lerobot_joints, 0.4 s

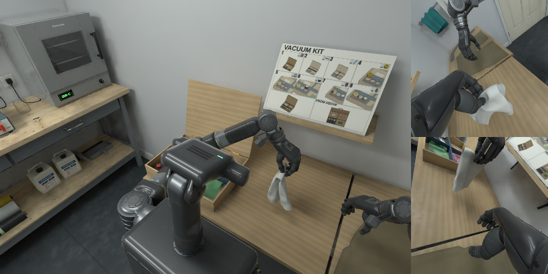R joints 87 74 -70 101 105 -69 -24, 469 -335 187, 0 0 -100, 64 77 0, 58, tips 15 10 125, 21 83 125, 4 83 125, -12 83 122, -28 86 110. L joints 90 8 -58 71 93 -85 -28, 506 -75 247, 0 1 -100, 0 100 1, 0, tips 15 -38 124, 22 -55 125, 5 -52 127, -13 -48 122, -28 -50 110. Torso joints 246. Base. Camera -155 -216 903, 63 50 -60, 59 -81 -6
{"right_j1.pos": 87.3, "right_j2.pos": 74.4, "right_j3.pos": -70.0, "right_j4.pos": 101.4, "right_j5.pos": 105.1, "right_j6.pos": -69.0, "right_j7.pos": -24.4, "right_grip.pos": 61, "right_thumb_x.pos": 15.0, "right_thumb_y.pos": 10.2, "right_thumb_z.pos": 124.5, "right_index_x.pos": 21.1, "right_index_y.pos": 83.3, "right_index_z.pos": 125.3, "right_middle_x.pos": 3.7, "right_middle_y.pos": 83.5, "right_middle_z.pos": 125.0, "right_ring_x.pos": -12.2, "right_ring_y.pos": 83.5, "right_ring_z.pos": 121.7, "right_little_x.pos": -27.8, "right_little_y.pos": 86.0, "right_little_z.pos": 109.5, "left_j1.pos": 90.4, "left_j2.pos": 8.2, "left_j3.pos": -58.5, "left_j4.pos": 71.3, "left_j5.pos": 93.0, "left_j6.pos": -85.5, "left_j7.pos": -27.9, "left_grip.pos": 0, "left_thumb_x.pos": 15.3, "left_thumb_y.pos": -38.3, "left_thumb_z.pos": 123.8, "left_index_x.pos": 21.6, "left_index_y.pos": -55.1, "left_index_z.pos": 124.5, "left_middle_x.pos": 4.8, "left_middle_y.pos": -52.2, "left_middle_z.pos": 126.6, "left_ring_x.pos": -13.0, "left_ring_y.pos": -48.3, "left_ring_z.pos": 121.9, "left_little_x.pos": -27.8, "left_little_y.pos": -49.6, "left_little_z.pos": 109.7, "t1.pos": 246.2, "forward.pos": 0.0, "left.pos": 0.0, "turn_left.pos": 0.0}

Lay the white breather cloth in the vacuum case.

{"right_j1.pos": 87.6, "right_j2.pos": 74.1, "right_j3.pos": -70.0, "right_j4.pos": 101.7, "right_j5.pos": 104.7, "right_j6.pos": -69.1, "right_j7.pos": -23.8, "right_grip.pos": 61, "right_thumb_x.pos": 15.1, "right_thumb_y.pos": 10.1, "right_thumb_z.pos": 124.5, "right_index_x.pos": 21.1, "right_index_y.pos": 83.1, "right_index_z.pos": 125.3, "right_middle_x.pos": 3.7, "right_middle_y.pos": 83.6, "right_middle_z.pos": 125.0, "right_ring_x.pos": -12.2, "right_ring_y.pos": 83.7, "right_ring_z.pos": 121.7, "right_little_x.pos": -27.6, "right_little_y.pos": 85.3, "right_little_z.pos": 109.4, "left_j1.pos": 90.2, "left_j2.pos": 8.7, "left_j3.pos": -58.3, "left_j4.pos": 71.6, "left_j5.pos": 93.1, "left_j6.pos": -85.5, "left_j7.pos": -28.1, "left_grip.pos": 0, "left_thumb_x.pos": 18.0, "left_thumb_y.pos": -65.2, "left_thumb_z.pos": 111.6, "left_index_x.pos": 20.3, "left_index_y.pos": -42.8, "left_index_z.pos": 119.4, "left_middle_x.pos": 5.0, "left_middle_y.pos": -40.9, "left_middle_z.pos": 121.0, "left_ring_x.pos": -12.6, "left_ring_y.pos": -48.0, "left_ring_z.pos": 122.1, "left_little_x.pos": -27.8, "left_little_y.pos": -49.6, "left_little_z.pos": 109.7, "t1.pos": 246.2, "forward.pos": 10.1, "left.pos": 61.1, "turn_left.pos": 0.0}
